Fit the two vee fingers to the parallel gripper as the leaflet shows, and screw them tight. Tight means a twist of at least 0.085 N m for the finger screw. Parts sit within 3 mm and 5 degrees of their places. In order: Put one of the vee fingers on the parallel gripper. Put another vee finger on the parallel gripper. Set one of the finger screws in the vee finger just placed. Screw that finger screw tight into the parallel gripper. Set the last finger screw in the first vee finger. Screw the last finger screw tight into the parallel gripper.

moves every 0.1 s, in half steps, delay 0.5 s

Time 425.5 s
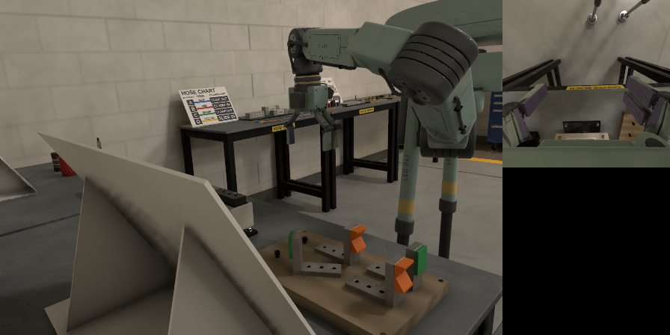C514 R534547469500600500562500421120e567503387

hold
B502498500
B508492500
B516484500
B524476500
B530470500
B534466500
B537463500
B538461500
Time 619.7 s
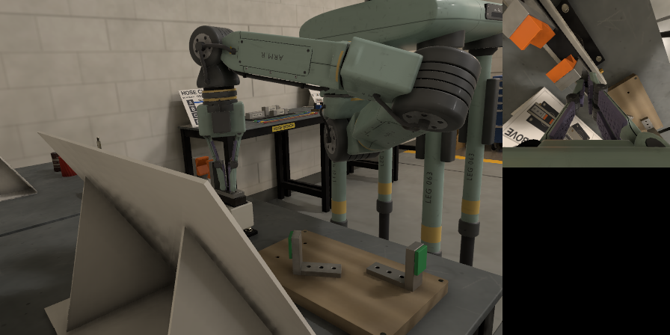C514 R486550415500600500600500500004e564512376

R502500501500556500500e500504500
R502500501500556500500e504494501
R502500501500558500500
R502500501500558500500e500502500
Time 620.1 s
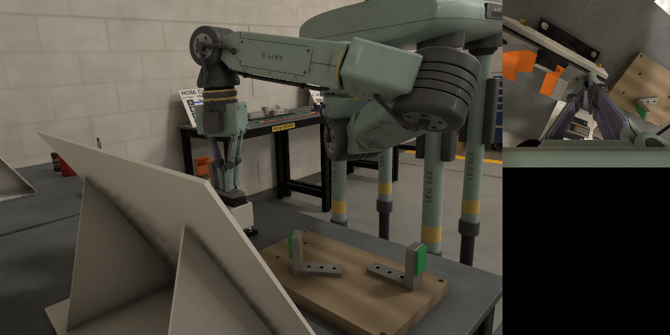C514 R486550416500600500591500459004e564511376

R502500501500556500500e505492504
R502500501500556500500e502498501
R502500501500558500500e503492503
R502500501500558500500e502498501
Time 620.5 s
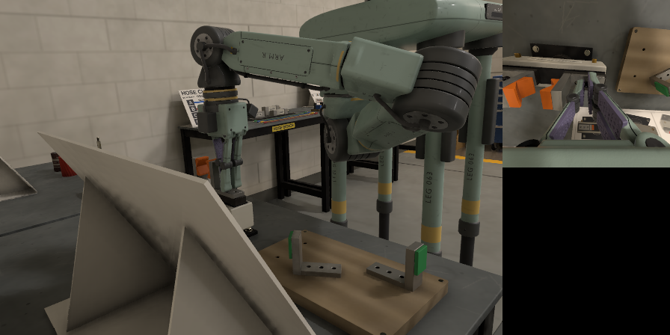C514 R486550416500600500566500425004e564512376

R502500501500556500500
R502500501501552498500
R502500501501532498500
R502500501500512500500
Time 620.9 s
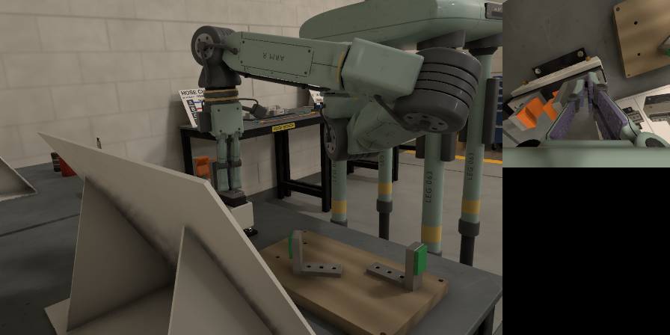C514 R486550416500600500528500404004e564512376

hold
hold
R502500501500500500514
R502500501500498500508
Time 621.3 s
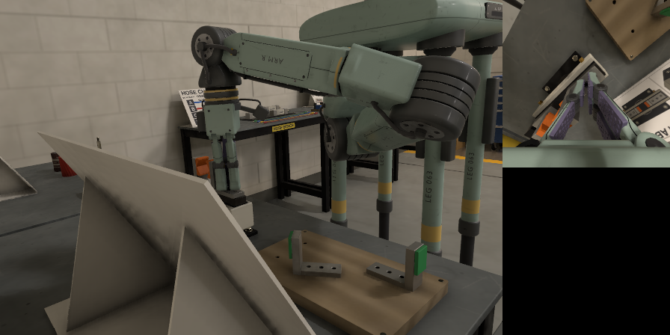C514 R486550416500600500487500401004e562515375

hold
hold
R498500499500484500500
R498500499500454500500
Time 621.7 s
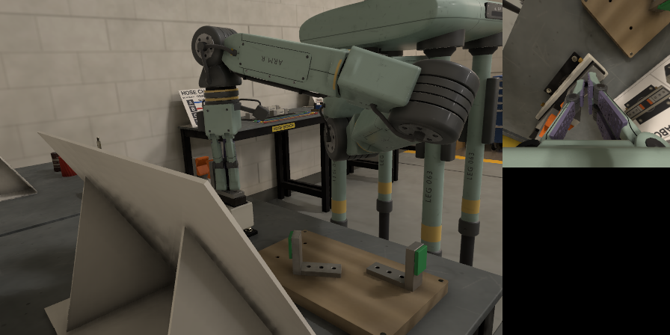C514 R486550416500600500486500401005e562515375

R498500499500430500500e518458516
R498500499500418500500
R500500500500410500500
R498500499500402500500e513470514
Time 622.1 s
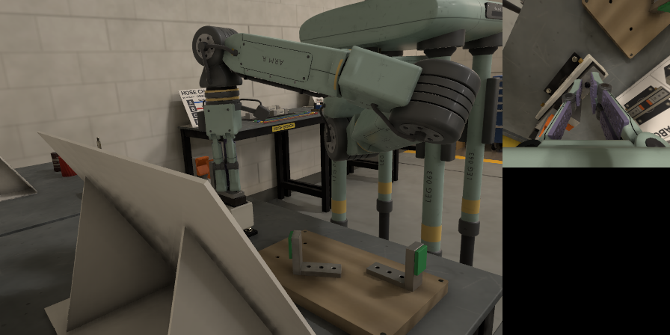C514 R486550416500600500488500401014e563515375

R499500498502400501500e509482511
R499500498502398501500e505494504
R499498498500398500500e502496501
R498498499499398502500e500498500
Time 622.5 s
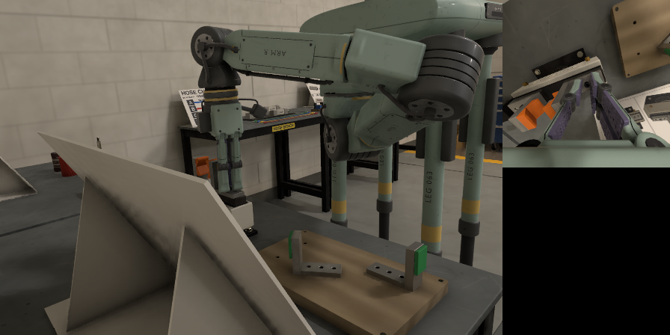C514 R486550416500600499540499408014e566508377

R501500498500402500500e499506498
R501500498500406500500e497510495
R499500498500412500500e499504498
R500500500500420500500e505490505
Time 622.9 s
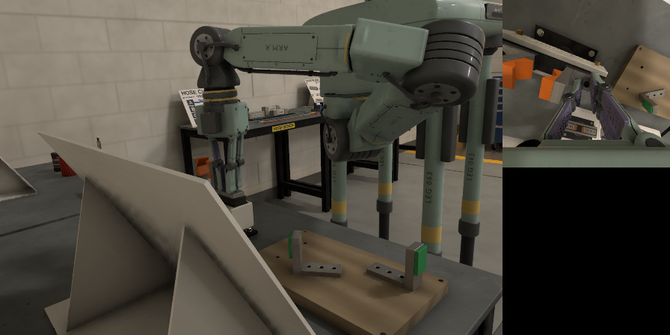C514 R486550415500600500595500470014e568503380

R502500501500440500500e505494505
R500500500500472500500
R500500500500494500500
hold
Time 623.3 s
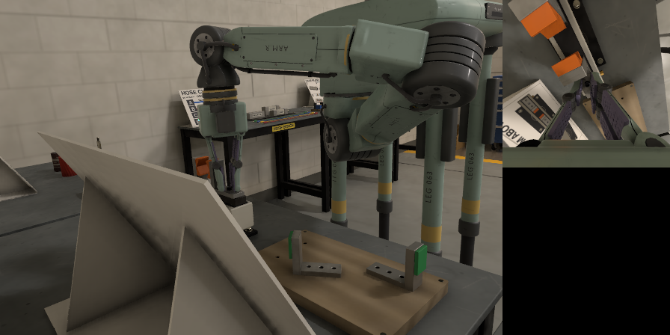C514 R486550415500600500592500539014e567504379

R500500500500500500486
hold
hold
hold
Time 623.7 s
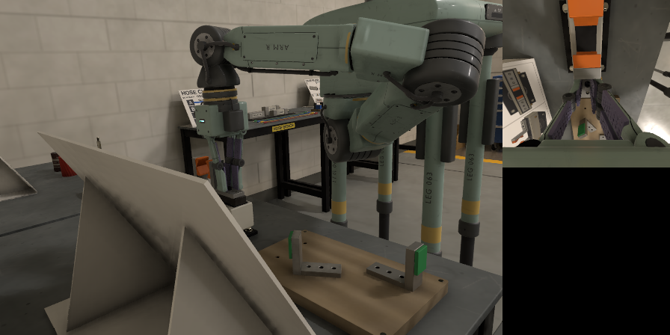C514 R486550415500600500578500562014e568503380

hold
hold
hold
hold
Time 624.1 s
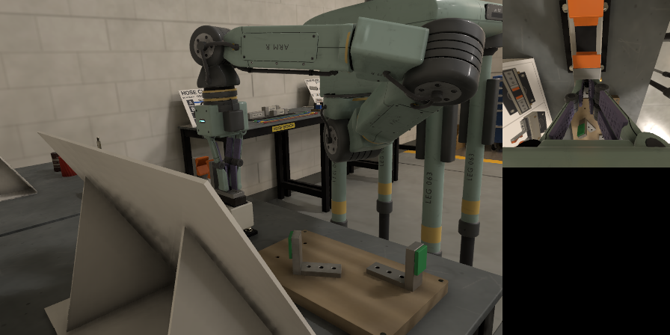C514 R486550415500600500578500562006e568503380

R500500500500522500500
R500500500500542500500
R500500500500548500500
R500500500499546502500
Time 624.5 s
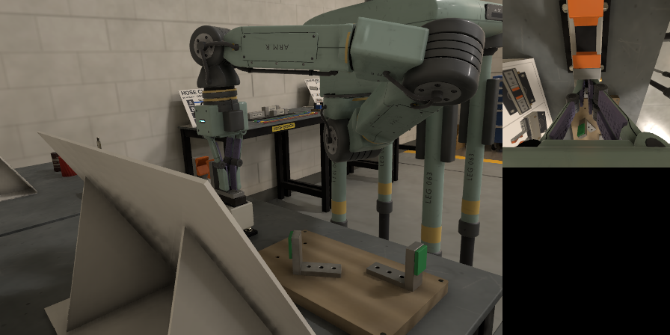C514 R486550415500600500578500562005e568503380

R500500500499548502500
R500500500500548500500
R500500500500548500500
R500500500500548500500e497504497
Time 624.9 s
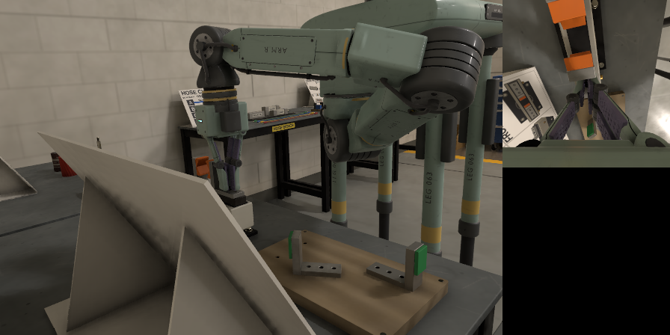C514 R486550415500600500589500545004e567505379

R500500500500548500500e503488503
R500500500500548500500
R500500500500548500500e496506499
R500500500500548500500e503490505
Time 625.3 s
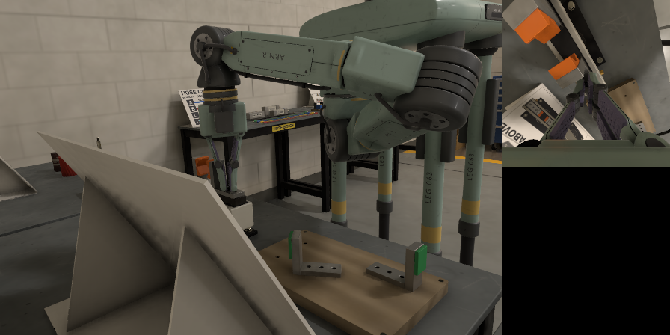C514 R486550415500600500599500511004e564511376

R500500500500546500500
R502500501500546500500e495508496
R502500501500548500500e501494502
R502500501500548500500e503490505
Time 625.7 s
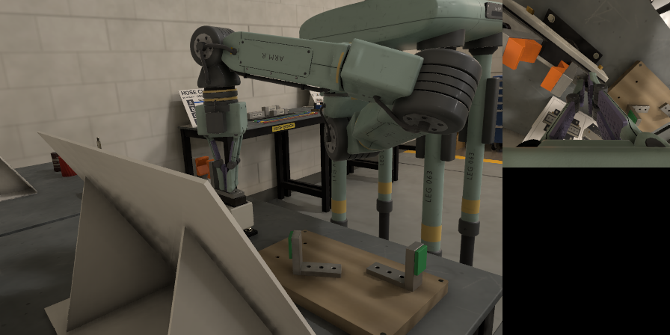C514 R486550415500600500597500474004e564512376

R502500501500548500500
R502500501500548500500e498502499
R502500501498548499500e503488505
R502500501498546499500
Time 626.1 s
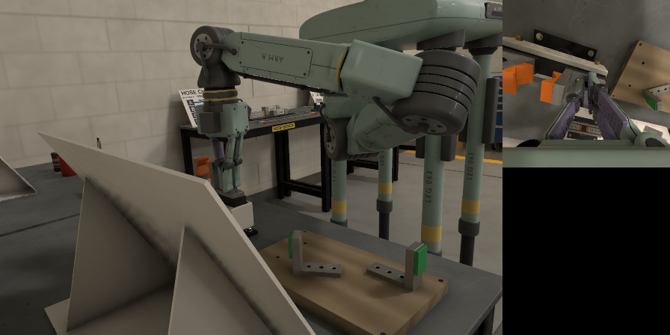C514 R486550416500600500581500442004e563513376

R502500501500546500500e497508497
R502500501501548498500e505492504
R502500501501548498500e503496503
R502500501500548500500
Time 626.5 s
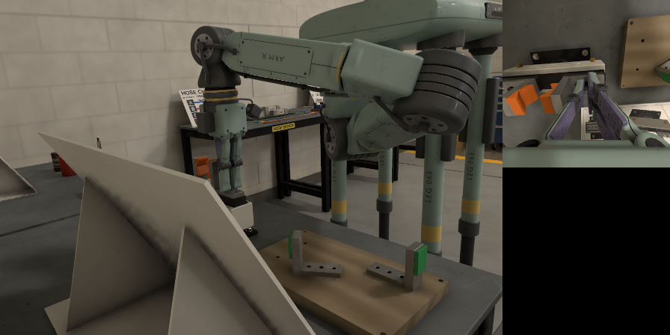C514 R486550416500600500555500416004e564512376

R502500501500548500500
R502500501500544500500
R502500501500526500500
hold
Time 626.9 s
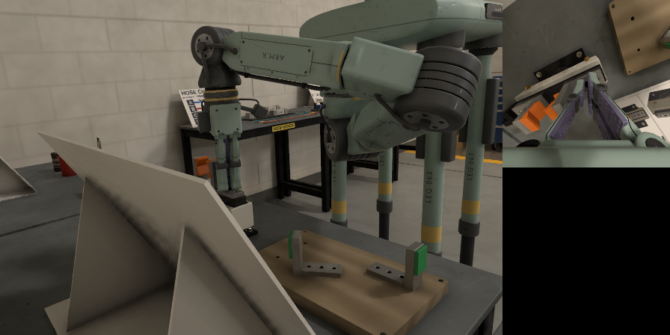C514 R486550416500600500521500402004e564511376

hold
R502500501501500498514
R502500501501500498508
hold
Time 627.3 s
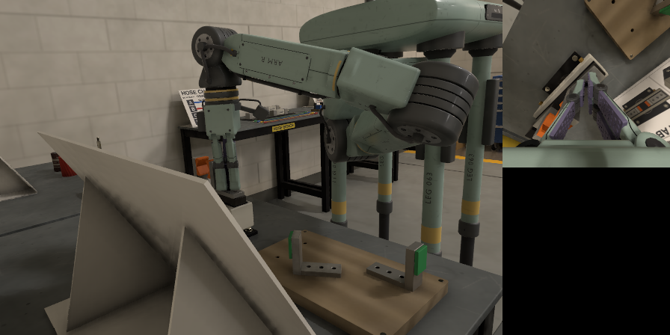C514 R486550416500600500488499401004e562516375

hold
R500500500500494500500
R498500499500468500500e511478505
R498500499500440500500
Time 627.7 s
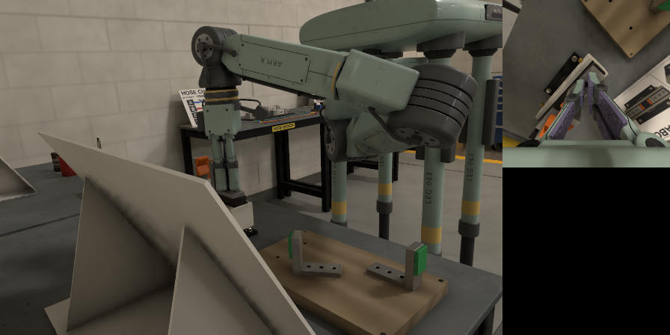C514 R486550416500600500486500401006e561517374

R498500499499422502500
R498500499499414502500
R500498500502408501500e524446524
R498498499502404501500e518462518
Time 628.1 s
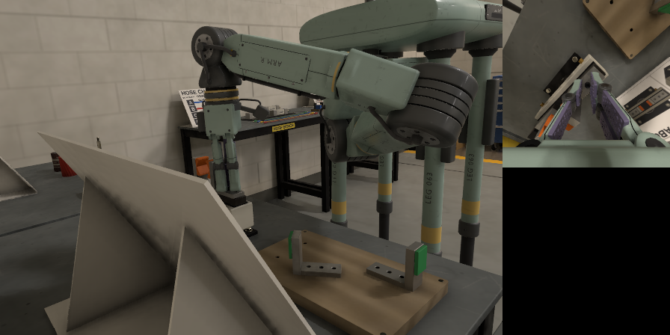C514 R486550416500600500496500400014e562515375

R499500498500398500500e506486508
R499500498500398500500e500502500
R499500498500398500500e500502500
R500500500500400500500e500500500
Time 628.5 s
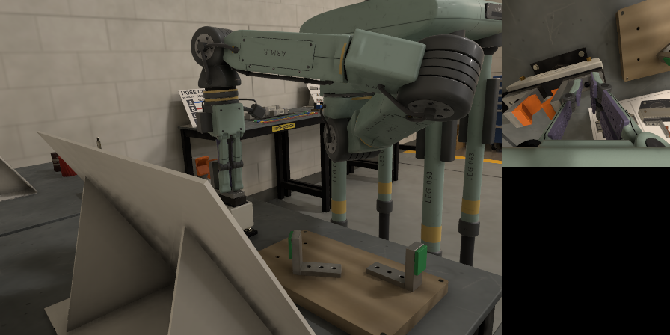C514 R486550416500600499548499413014e566508378

R501500498500406500500e499504498
R501500498499408502500e504494501
R501500498499416502500e502500501
R501500498500430500500
